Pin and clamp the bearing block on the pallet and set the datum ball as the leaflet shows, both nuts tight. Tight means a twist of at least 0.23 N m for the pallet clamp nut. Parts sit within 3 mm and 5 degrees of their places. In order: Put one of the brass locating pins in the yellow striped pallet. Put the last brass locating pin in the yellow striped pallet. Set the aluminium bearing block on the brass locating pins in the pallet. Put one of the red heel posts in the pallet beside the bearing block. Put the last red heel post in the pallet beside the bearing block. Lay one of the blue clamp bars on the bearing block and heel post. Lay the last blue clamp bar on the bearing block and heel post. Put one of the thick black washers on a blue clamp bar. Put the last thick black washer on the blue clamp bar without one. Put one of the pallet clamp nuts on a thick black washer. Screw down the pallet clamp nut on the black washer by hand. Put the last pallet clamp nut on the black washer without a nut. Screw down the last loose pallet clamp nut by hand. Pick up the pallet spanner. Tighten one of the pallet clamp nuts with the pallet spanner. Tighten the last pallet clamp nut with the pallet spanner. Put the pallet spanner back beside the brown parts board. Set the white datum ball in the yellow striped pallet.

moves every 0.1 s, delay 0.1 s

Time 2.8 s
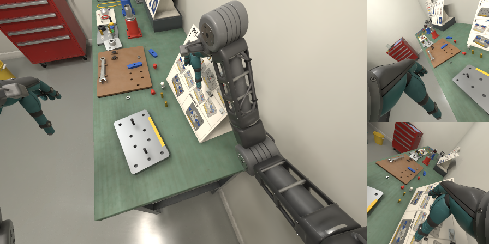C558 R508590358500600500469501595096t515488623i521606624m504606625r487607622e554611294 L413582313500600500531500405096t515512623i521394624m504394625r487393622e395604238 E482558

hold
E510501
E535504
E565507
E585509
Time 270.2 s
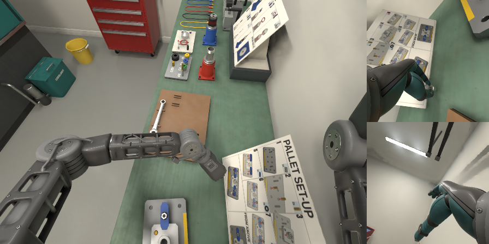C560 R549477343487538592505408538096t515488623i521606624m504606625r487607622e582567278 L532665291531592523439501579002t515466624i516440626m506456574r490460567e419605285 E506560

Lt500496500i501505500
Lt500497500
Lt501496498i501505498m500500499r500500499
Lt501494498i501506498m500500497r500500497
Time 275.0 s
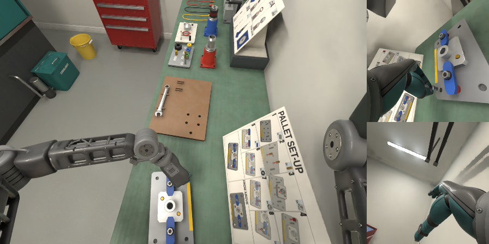C560 R549477343487538592505408538096t515488623i521606624m504606625r487607622e582567278 L499656284533592521445501583000t516463625i516445626m506456568r490459560e388598274 E506560

L500504500
hold
hold
L499500500500500499500
L499500500501500497500
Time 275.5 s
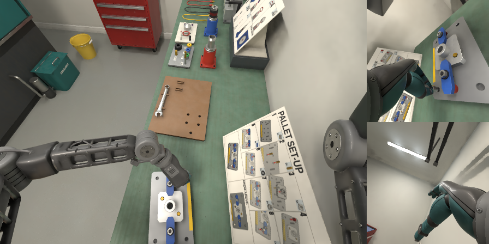C560 R549477343487538592505408538096t515488623i521606624m504606625r487607622e582567278 L499658284533592521445501583000t516463625i516445626m506456568r490459560e388598273 E506560

L499501500502500494500
L499502500502501492500
L499503500501501492500
L499504500
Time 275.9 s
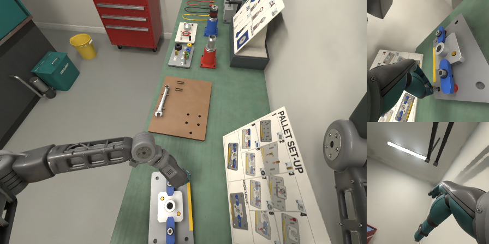C560 R549477343487538592505408538096t515488623i521606624m504606625r487607622e582567278 L499658284541588523446504584000t516463625i516445626m506456568r490459560e385600270 E506560

L499504500
L500504500
L500505500
L501505500
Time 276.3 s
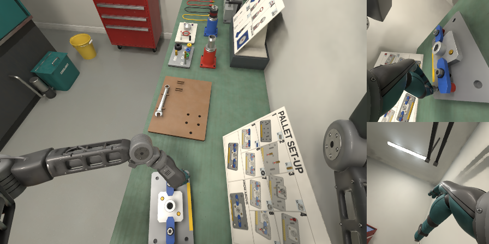C560 R549477343487538592505408538096t515488623i521606624m504606625r487607622e582567278 L498660284543587523446505584000t516463625i516445626m506456568r490459560e384601269 E506560

L501505500
L500505500
L500505500
L500503500
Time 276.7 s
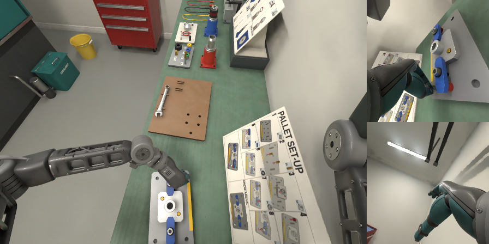C560 R549477343487538592505408538096t515488623i521606624m504606625r487607622e582567278 L499662284543587523446505584000t516463625i516445626m506456568r490459560e385602269 E506560

hold
hold
Lt500496499i501503499
Lt500499500i500501500
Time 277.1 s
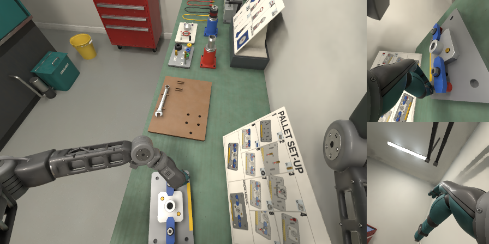C560 R549477343487538592505408538096t515488623i521606624m504606625r487607622e582567278 L499662284543587523446505584000t516463625i516445626m506456568r490459560e385602269 E506560

Lt500501500i500499500
Lt500503500i499497500
Lt500505500i499495500
Lt500513499i499486499m500500502r500501503
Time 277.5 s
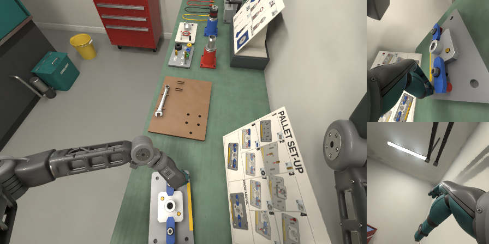C560 R549477343487538592505408538096t515488623i521606624m504606625r487607622e582567278 L499662284543588523446505584001t515465625i516443626m506456568r490459560e385602269 E506560

Lt500513499r500501504
Lt500506500i500493500m500500502r500501504
Lm500500502r500500503
Lt500498500m500500502
